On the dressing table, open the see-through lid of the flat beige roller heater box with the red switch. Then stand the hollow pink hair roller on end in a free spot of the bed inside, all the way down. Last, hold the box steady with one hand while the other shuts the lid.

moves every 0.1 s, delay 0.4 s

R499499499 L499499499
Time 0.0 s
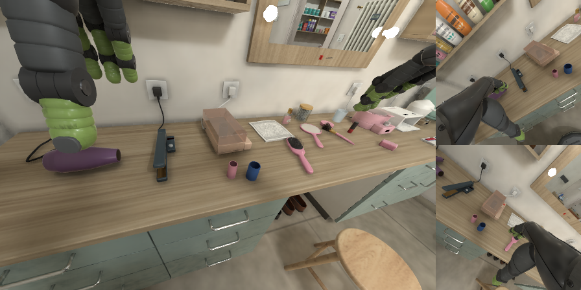C538 R570519300501600500473500596096t515488623i521606624m504606625r487607622l472604602e629514237 L479509281499600499528500404096t515512623i521394624m504394625r487393622l472396602e415494245

hold
R501499501500499502500
R505499506501496505500e505510502
R509499511501494508500e508517504
R513501517502491511500e510523507 L500499498
R515503523504489514500e511530511
R517506530505487517500e511535514
R517509536507486518500e510539519
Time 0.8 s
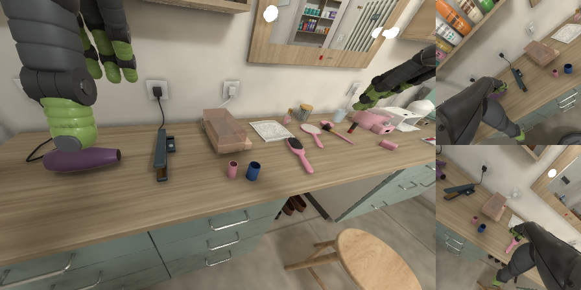C538 R571519302497600501470499595096t515488623i521606624m504606625r487607622l472604602e629516238 L479509282499600499528500404096t515512623i521394624m504394625r487393622l472396602e415494245

R516513543509486519500e508544523
R513517549511486520500e504545529
R507522556513487519500e499546534
R500527561514488518500e494544539
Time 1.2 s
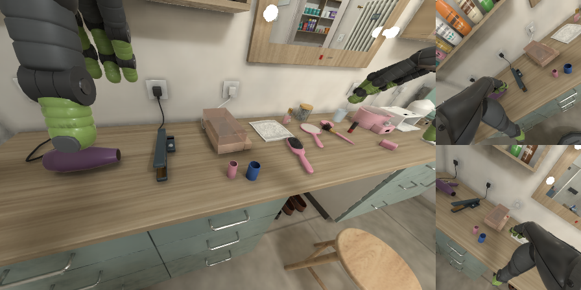C538 R577520312477597503457487590096t515488623i521606624m504606625r487607622l472604602e633527241 L479509281499600499528500404096t515512623i521394624m504394625r487393622l472396602e415493245

R491531565515490515500e489540543
R481532566516492513500e483534544
R470531566516493510500e477528546
R463533562515495507500e474523545
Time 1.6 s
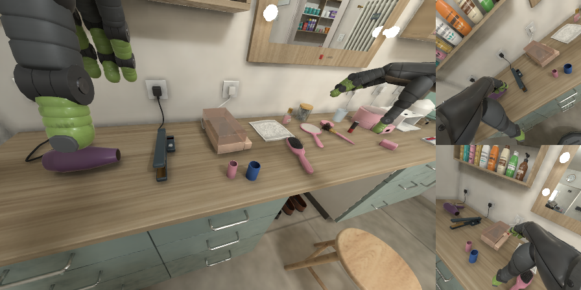C538 R580529336448585512448458574096t515488623i521606624m504606625r487607622l472604602e634548256 L478509281499600499528500404096t515512623i521394624m504394625r487393622l472396602e415493245

R457531559515496504500e471517543
R454528552514498500500e471511538
R453523546514499498500e471504535
R456518537512499497500e472502530
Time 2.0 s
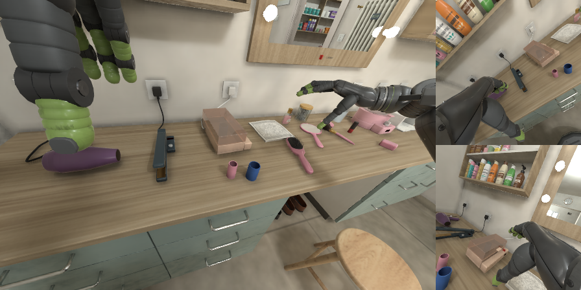C538 R572540359435574520449439560096t515488623i521606624m504606625r487607622l472604602e628558270 L478509281499600499528500404096t515512623i521394624m504394625r487393622l472396602e415494245

R460515531511500496500e474501526
R467511523509500496500e478500520
R474508517508500496500e483499515
R484503510505501497500e489498509
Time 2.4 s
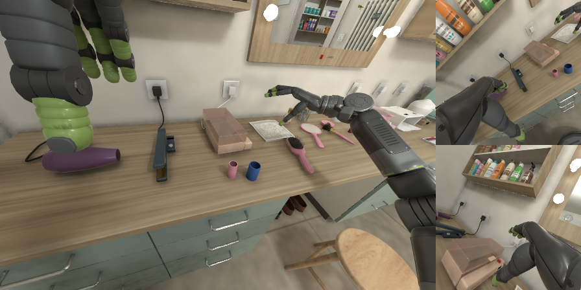C538 R554551379434569530447429546096t515488623i521606624m504606625r487607622l472604602e617563285 L479509281499600499528500404096t515512623i521394624m504394625r487393622l472396602e415493245

R492501504503501498500e494499505
hold
hold
R499499499
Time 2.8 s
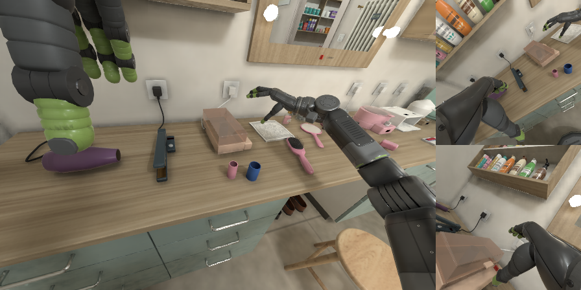C538 R542556389437568537443427537096t515488623i521606624m504606625r487607622l472604602e608562294 L479509281499600499528500404096t515512623i521394624m504394625r487393622l472396602e415493245

hold
hold
hold
R500497498
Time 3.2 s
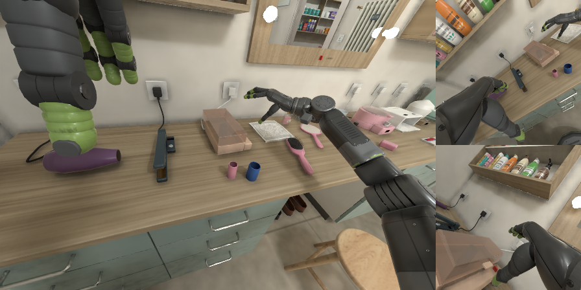C538 R540557390438568539442427536096t515488623i521606624m504606625r487607622l472604602e607563295 L479510281499600499528500404096t515512623i521394624m504394625r487393622l472396602e415493245

R499496497
hold
hold
hold
R495506501t500503501i500497501m500496500r500496500l500498501
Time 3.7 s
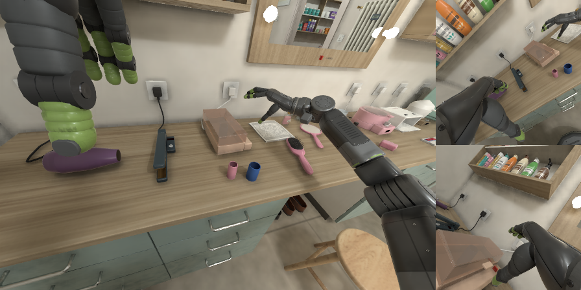C538 R540557390438568539442427536096t515488623i521606624m504606625r487607622l472604602e607563295 L479510281499600499528500404096t515512623i521394624m504394625r487393622l472396602e415493245

R491513504t500508502i500496501m500498500r500494500l500496502
R488520506t500502501i500498501m500498500r500498500l500499501
R487520508t500505500i500495500m500494500r500496500l500497502
R486523508t500504500i500494500m500490500r500495500l500494503
R486522508500500500500t500507500i500492500m500488500r500493500l501493503
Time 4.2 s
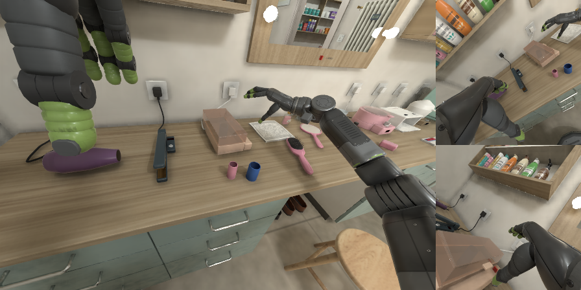C538 R540557390438568539442427536096t515488623i521605624m504606625r487606622l472604602e607563295 L479509281499600499528500404096t515512623i521394624m504394625r487393622l472396602e415493245

R486523507t500507500i500495500m500495500r500490500l501492504
R485521508t500506500i500495500m500495500r500493500l500493503
R483517509t500505500i500495500m500495500l500495502e483506510
R481511510t500505500i500495500r500496500e481502511
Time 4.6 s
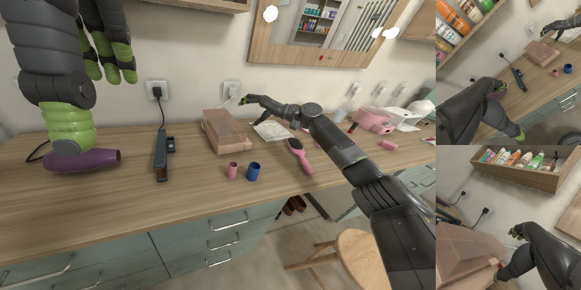C538 R535565393438568539442427536088t515495624i521598625m504598625r488600622l472599605e602567297 L479510281499600499528500404096t515512623i521394624m504394625r487393622l472396602e415493245

R481504510t500505500i500498500m500499500e480499512
R483500509t500515500i500493500m500497500
R486493507t500501500i500498500m500499500
R489485504
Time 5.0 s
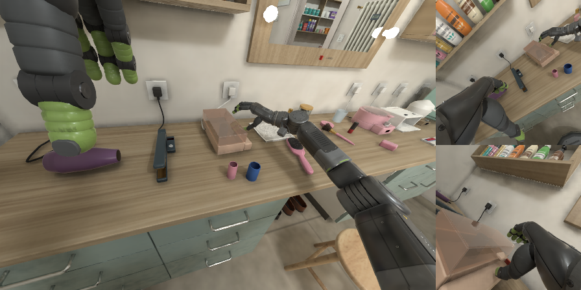C538 R530574397438568538442427536073t515503624i521591625m504590625r488591622l472591609e597571300 L479509281499600499528500404096t515512623i521394624m504394625r487393622l472396602e415493245

R488474501t499497500
R487465498
R484461495
R481461494t498507500
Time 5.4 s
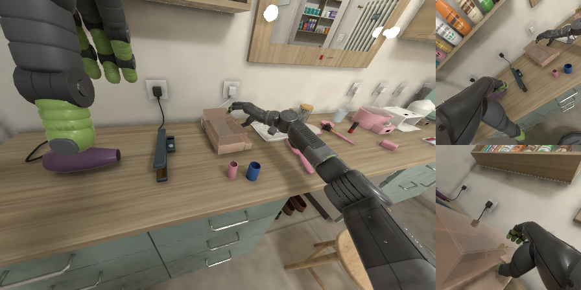C538 R524575400438569538442427537061t516509625i521585625m504587625r488588622l473587610e590570304 L479509281499600499528500404096t515512623i521394624m504394625r487393622l472396602e415493245

R478464492t499506500e497481504
R475466489t500506500e496482504
R472470488t501506501e495484503
R468474487t502505501e492486505
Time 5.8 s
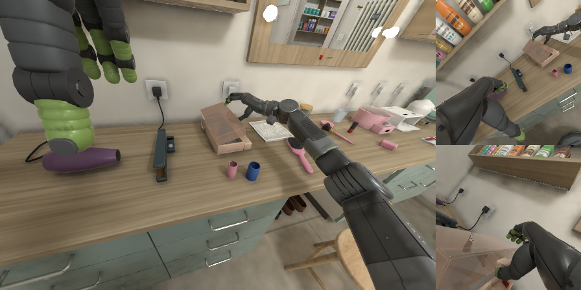C538 R519564401438569538442427537069t515503624i521586625m504587625r488587622l473587610e589565305 L478509281499600499528500404096t515512623i521394624m504394625r487393622l472396602e415493245

R466479487e491488505
R465483487e490489505
R469488489t502501500e490491504
R475491490e491494503
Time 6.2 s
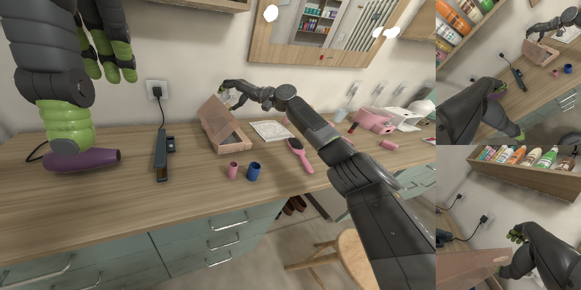C538 R510552397438569538442427536065t513507624i521587625m504587625r488587622l473587610e588558307 L479509281499600499528500404096t515512623i521394624m504394625r487393622l472396602e415493245

R480494491t502500500e493496503
R486496492e496496502
R499498491498502498500t501499500
R513496487495505496500t500498500
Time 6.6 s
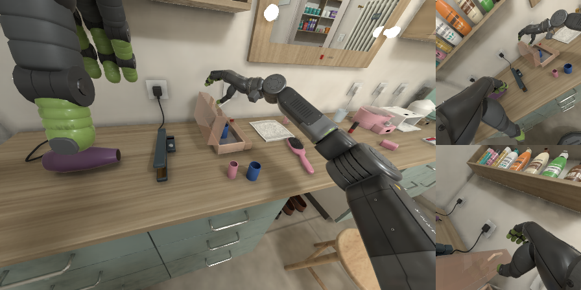C538 R498545393438569538442427537062t514509625i521587625m504587625r488587622l473587610e585553308 L479509281499600499528500404096t515512623i521394624m504394625r487393622l472396602e416493245

R525496480491509494500t499497500
R529497474489512492500
R527500469488513490500
R522503466487513490500e524464478
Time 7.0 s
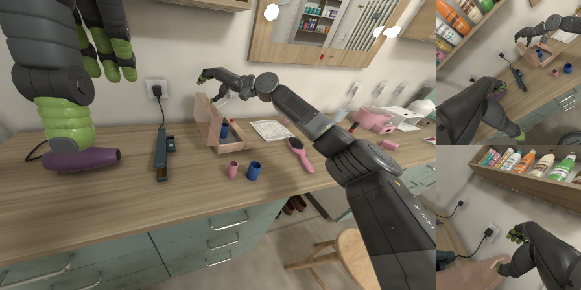C538 R493543389440570538441429539063t516509625i521587625m504587625r488587622l473588610e587548307 L479509281499600499528500404096t515512623i521394624m504394625r487393622l472396602e416493244

R519505466486514490500e518472482
R518504467486514490500e514478483
R518504467487514490500e510484487
R517504467487514490500e508485488
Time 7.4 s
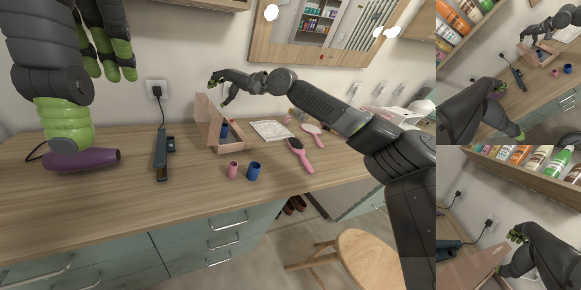C538 R503544381452580537442440554065t515507625i521587625m504587625r488587622l473588610e597538301 L479509281499600499528500404096t515512623i521394624m504394625r487393622l472396602e416493245

R517504466487514490500e506485489
R515506465487513490500e502484491
R512511463487513490500
R508518460487513490500t500501500
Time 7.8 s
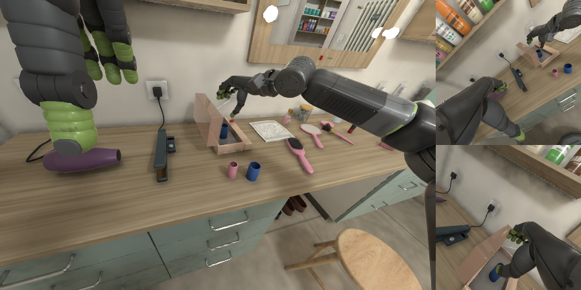C538 R511547369469591529447459574065t515506625i521587625m504587625r488587622l473588610e604529294 L479509281499600499528500404096t515512623i521394624m504394625r487393622l472396602e415493245

R501527458487512490500t500502500i500498500m500499500
R495533457488511491500t500500499i500499500
R492537465491508493500t500502500i500498500
R493537473494506495500t500499500i500501500e491498506
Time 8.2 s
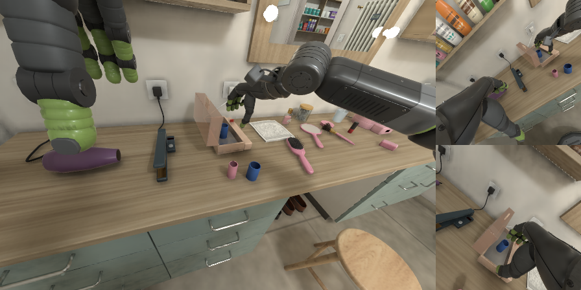C538 R518550355486597517458479588065t515506625i521587625m504587625r488587622l473588610e606523289 L479509281499600499528500404096t515512623i521394624m504394625r487393622l472396602e415493245

R496530485496503497500
R498519493t500499500
R499510498
hold
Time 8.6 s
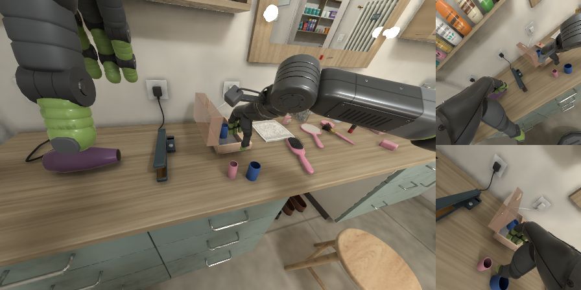C538 R518563340498600504471496596063t515507624i521585625m504586625r488587622l473588610e604521290 L479509281499600499528500404096t515512623i521394624m504394625r487393622l472396602e416493245

hold
hold
hold
hold
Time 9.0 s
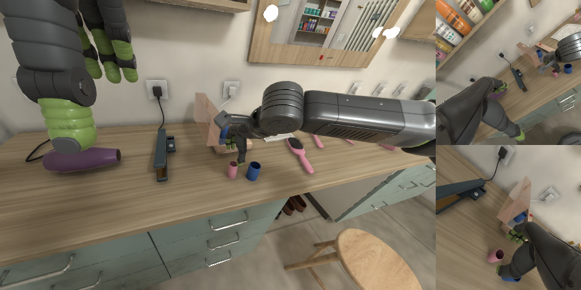C538 R518572336501600500474500596064t515507625i521586625m504586625r488587622l473588610e603522291 L479509281499600499528500404096t515512623i521394624m504394625r487393622l472396602e416493245

R500499500
hold
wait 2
R499507498t500502500i500498500m500498500r500497500l500500499
R500516498t500503500m500499500r500495500l500496500
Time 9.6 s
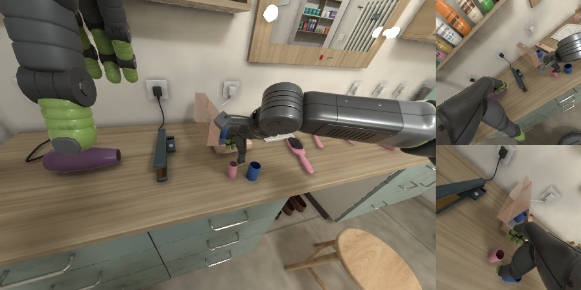C538 R518572336501600500473500596064t515507625i521586625m504586625r488587622l473588610e603522292 L479509281499600499528500404096t515512623i521394624m504394625r487393622l472396602e416493245

R500525498t500508500i500496500m500498500r500495500l500497499
R500527498501500500500t500503500i500496500m500496500l499501499
R500523498t500499500i500499500m500499500r500498500l499502498
R500516498t500504500i500497500m500498500l499499499
R499507498t500501500i500498500m500498500l500499500
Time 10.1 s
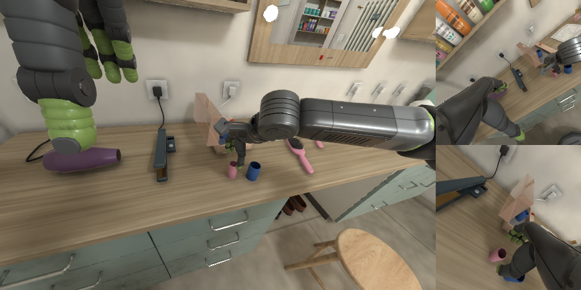C538 R518578336501600500474500596059t515510625i521584625m504585625r488583622l473583611e603525293 L479509281499600499528500404096t515512623i521394624m504394625r487393622l472396602e416493245

R499502498t500503500m500499500l500499500
Rt500507499i500495500m500496500
Rt500502500i500497500m500497500r500497500l500497500
Rt500506500i500493500m500492500r500492500l500492500
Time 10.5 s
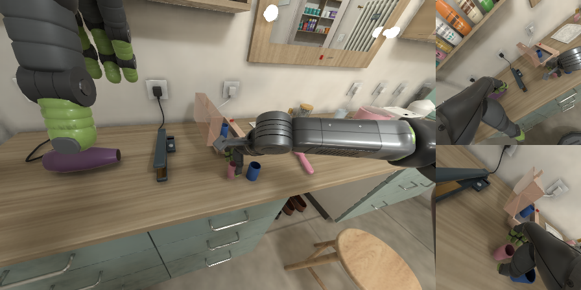C538 R518585336501600501473500596054t515513625i521581625m504583625r488581622l472583609e603528294 L479509281499600499528500404096t515512623i521394624m504394625r487393622l472396602e416493245

Rt500509500i500489500m500488500r500488500l500488500
Rt500511500i500489500m500488500r500488500l500488500
Rt500503499i500498499m500499499r500494500l500494500
Rt500499500i500498500m500498500l500499500
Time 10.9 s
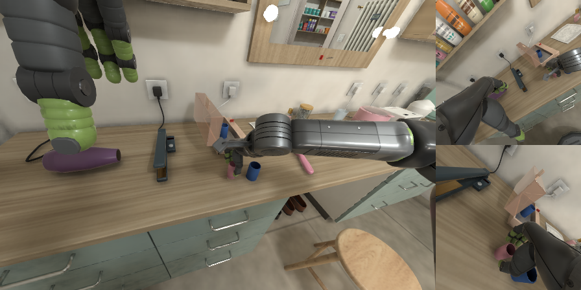C538 R518585336501600501473500596045t515517624i521577625m504579625r488580622l472582609e603528294 L479509281499600499528500404096t515512623i521394624m504394625r487393622l472396602e416493245

Rt500502500i500497500r500495500l500495500
Rt500508499i500494500m500495500r500498500l500498500
Rt501513497i500493498m500496499
Rr500497500l500497500
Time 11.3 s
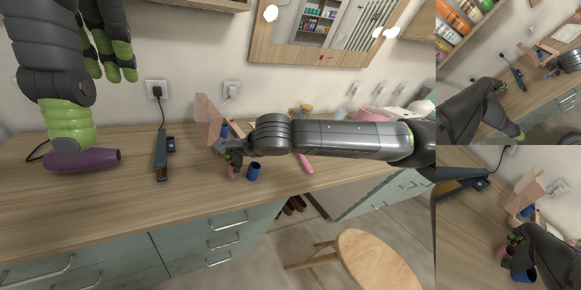C538 R518585336501600501473500596029t515525624i521568625m504569625r488568622l472569609e603528294 L479509281499600499528500404096t515512623i521394624m504394625r487393622l472396602e416493245

Rt501513497i500492498m500495498r500495500l500495500
Rt501511497m500494498r500495500
hold
hold
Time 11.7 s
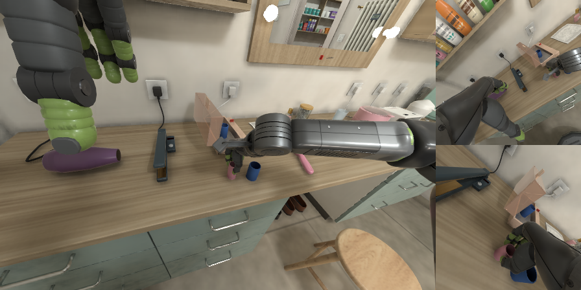C538 R518585336501600501473500596025t515527624i521566625m504567626r488565622l472567609e603528294 L479509281499600499528500404096t515512623i521394624m504394625r487393622l472396602e416493245

R500490499e498493498
R500479499
R500463501
R500455504500501499500
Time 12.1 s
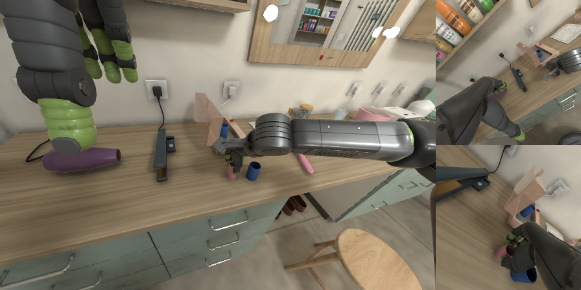C538 R518585336501600501473500596024t515527624i521565625m504567625r488560622l472562609e603528294 L479509281499600499528500404096t515512623i521394624m504394625r487393622l472396602e416493245

R502458520500505499500
R504469537500509499500e485488505
R505484550500512500500e480492510
R506493555500513500500e477496513
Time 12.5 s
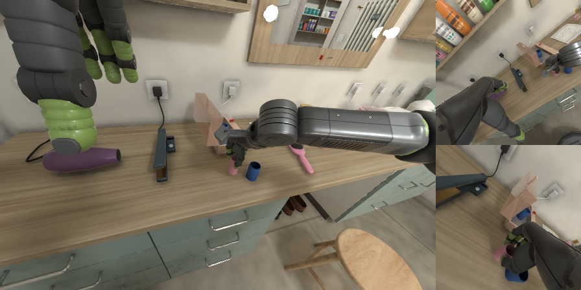C538 R518576336501600501474499596024t515526624i521565625m504567625r488560622l472562609e603525292 L479509281499600499528500404096t515512623i521394624m504394625r487393622l472396602e416493245

R506498557500513500500e475500515
R506500556501513499500e472504517
R505502551501512499500e472505516
R504507542501510500500e474506515
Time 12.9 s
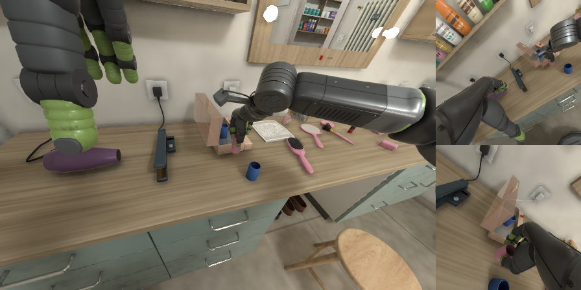C538 R520566352502600500486500599024t515526624i521565625m504567625r488560622l472562609e598520294 L479509281499600499528500404096t515512623i521394624m504394625r487393622l472396602e415493245

R502510527501506500500
R500512513
hold
R499503500
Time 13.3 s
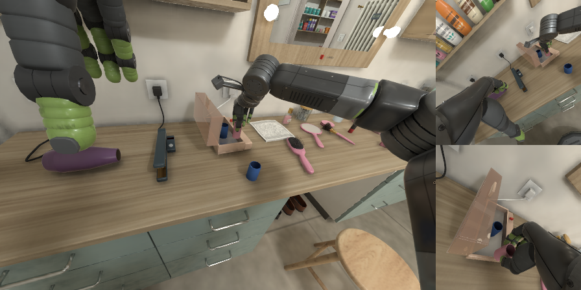C538 R522567375502600499504501600024t515526624i521565625m504567625r488560622l472562609e586521301 L479509281499600499528500404096t515512623i521394624m504394625r487393622l472396602e416493245

hold
hold
R500506498
R500513497
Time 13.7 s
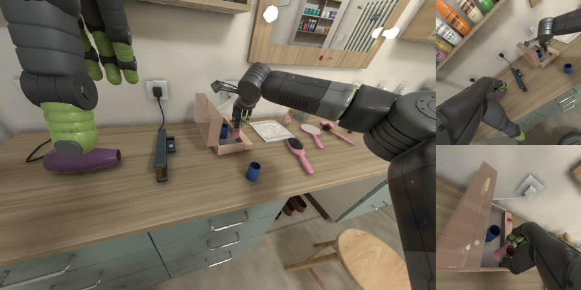C538 R522571378502600499506501600024t515526624i521565625m504567625r488560622l472562609e583523302 L479510281499600499528500404096t515512623i521394624m504394625r487393622l472396602e416493245

R500519497
R499518497
R499514498
R499508498
R499505499
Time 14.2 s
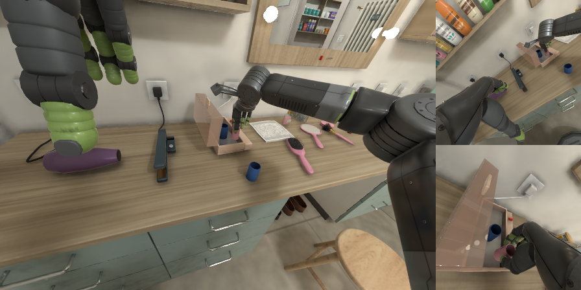C538 R523574378502600500506500600024t515526624i521565625m504567625r488560622l472562609e584524303 L479510281499600499528500404096t515512623i521394624m504394625r487393622l472396602e416493245

R499503499
R499502499
Rt501509498i499494498m500496499
R500499499t500503500i500498500m500499500
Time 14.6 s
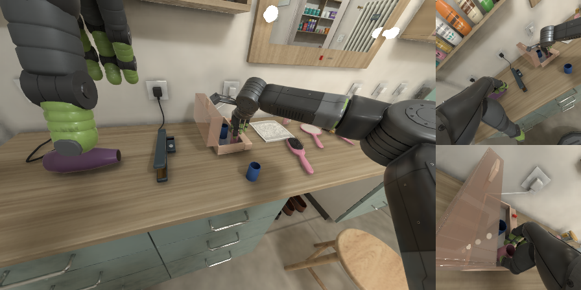C538 R522580378502600500506500600024t515526624i521565625m504567625r488560622l472562609e585527303 L479510281499600499528500404096t515512623i521394624m504394625r487393622l472396602e415493245

R500499499t500499500i500501500m500501500r500501500l500501500
Rt500499500i500502500m500502500r500502500l500502500
Rt500499500i500502500m500502500r500503500l500503500
Rt500498500i500503500m500503500r500503500l500503500
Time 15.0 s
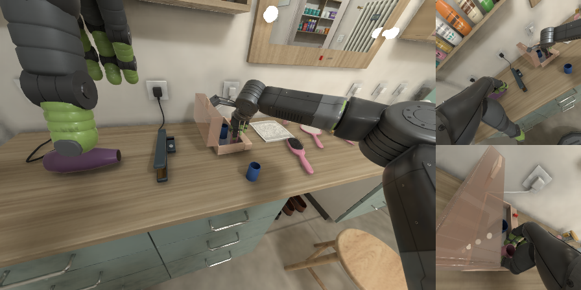C538 R522581378502600500506500600024t515526624i521565625m504566625r488560622l472562609e585527304 L479510281499600499528500404096t515512623i521394624m504394625r487393622l472396602e415493245

Rt500495500i500507500m500506500r500507500l500507500
Rt500489500i500512500m500511500r500514500l500517500
Ri500511500m500510500r500513500
Rr500512500l501512500
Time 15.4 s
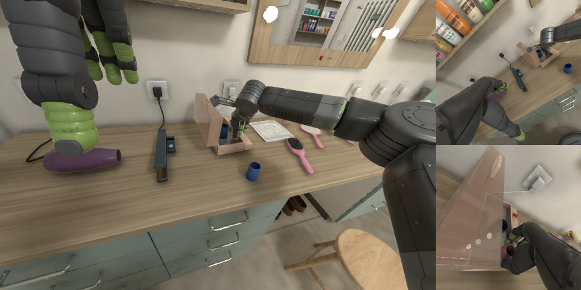C538 R522581378502600500506500600028t515524624i521567625m504568625r488562622l472564609e585527304 L479510281499600499528500404096t515512623i521394624m504394625r487393622l472396602e415493245

Rr500507500
hold
hold
hold
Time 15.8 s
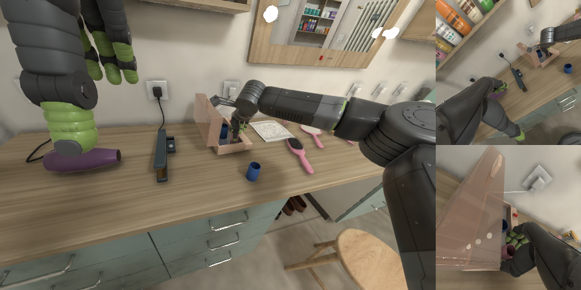C538 R522581378502600500506500600047t515515624i521578626m504578626r488574622l472579610e585527304 L479510281499600499528500404096t515512623i521394624m504394625r487393622l472396602e415493245

R499497499 L499500500t500498501i500502501m500502500r500502500l500501501
R500490499 L499503506502502500500t500495501e496501498
R500481498e497491498 L499508513504503500500t500498501r500502500e493502496
R501472498e498488496 L499514523506505500500t500496501i500503501r500505500l500503502e490507501
R502468497501497500500e503489494 L499519530508507499500t500487502i500508502m500504500r500507500l500505503
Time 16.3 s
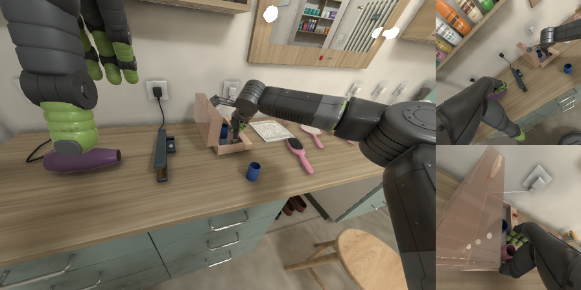C538 R522581378502600500506500600052t515513624i521580625m504581625r488581622l473584610e585527304 L479510281499600499528500404096t515512623i521394624m504394625r487393622l472396602e415493245

R509474497502491502500e515496492 L499521536509509499500t500497500i500503500m500502500r500502500l500499500
R517484495503485503500 L499523537509509500500t500497500i500505500m500507500r500504500l500502501
R522492494504482503500 L501522537509509500500t500500499i500507499m500511500r500505500l501504502
R522495494504481503500t500499500i500502500m500501500r500501500 L501522537510508500500t500495500i500505500m500512500r500508500l500507503
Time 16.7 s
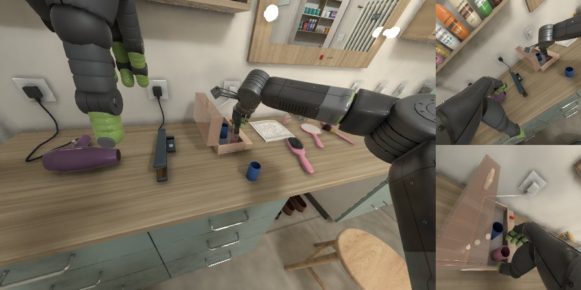C538 R523573378502600500506500600052t515513624i521580625m504581625r488581622l473584610e585524303 L479513288499600505523505403096t515508624i521398625m504396625r488398622l472398604e414494244

R520498495504480503500 L499522536510508499500t500491500i500508500m500510500r500510500l500509503
R519500496504480504500t500498500m500502500r500502500l500501500 L498523536510509499500t500495500r500507500l500505502
R518501496504480504500i500501500 L498523536509509499500t500491500i500509500m500505500r500505500l500508501e488526511
R517502497504481503500t500498500i500502500m500502500r500502500l500502500 L498522536509508499500t500495500i500505500m500505500r500507500l500508501e491524510
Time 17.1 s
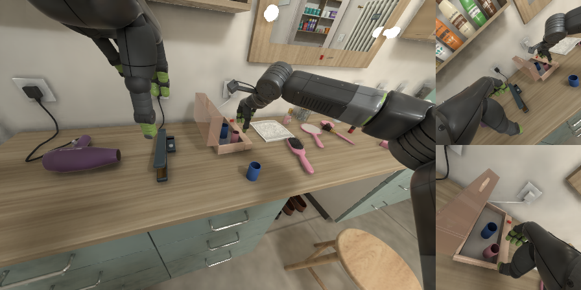C538 R529568376498600504486496599052t515513624i521580625m504581625r488581622l473584610e594524298 L479522304500599517511517402080t515501625i521407626m504406625r488404622l472403606e409502250

R517502497504481503500t500498500l500502500 L498522536509508499500t500491500i500508500m500505500r500505500l500506500e491524509
R516503498504481503500t500498500i500502500m500502500r500502500l500502500 L499522536510509499500t500491500m500507500r500507500l500505500
R516504498504481504500t500498500i500502500m500502500r500502500l500502500 L499522537510509499500t500490500i500509500m500507500r500505500l500505500
R516504499504480504500t500498500m500502500r500502500 L498522537510509500500t500491500m500507500r500507500l500507500
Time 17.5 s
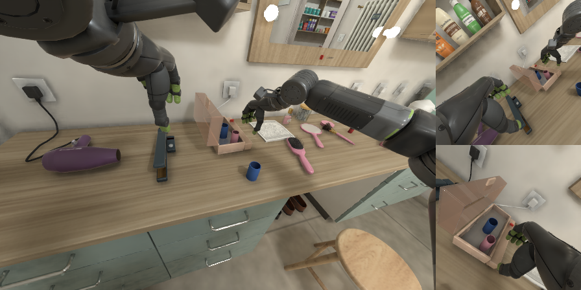C538 R536568375492599508460489591056t515511624i521582625m504582625r488583622l473585610e605531293 L479531319503596529500529404063t515492625i521415626m504414625r488413622l472413609e404511254

R516504499504481503500t500497500i500502500m500503500r500502500l500502500 L498521537509508500500t500496500i500506500m500506500r500511500
R516504499504480503500i500502500r500502500e502510500 L498522537510508499500t500495500i500507500m500507500r500507500l500507500e497527509
R515504498504481503500t500497500i500503500m500503500r500503500l500502499 L499522537510508499500t500496500i500507500m500510500r500506500
R515504499504481503500 L499523538510508499500t500493500i500507500m500507500r500505500l500507500
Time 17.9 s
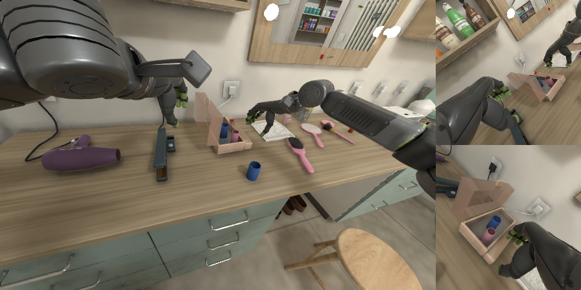C538 R543569374485598511439482577060t515509624i521585625m504585625r488585622l472588610e612537289 L479540334508592539489540409044t515482625i521424626m504422625r488421622l472421609e401521258

R515504499504481503500t500498500i500503500m500502500r500503500l500504499 L502524540508508499500i500507500m500505500r500505500l500505500
R516504499504480503500t500498500m500502500 L506526542506506499500t500494500m500505500r500505500l500505500
R516504499504480503500t500497500i500502500m500502500r500502500l499505498 L510523539504503500500t500496499i500503499m500501500r500505500l500504500e522518518
R515504499504480503500i500502500m500502500r500502500 L512519533t501487496i500508497m500504498e524512517
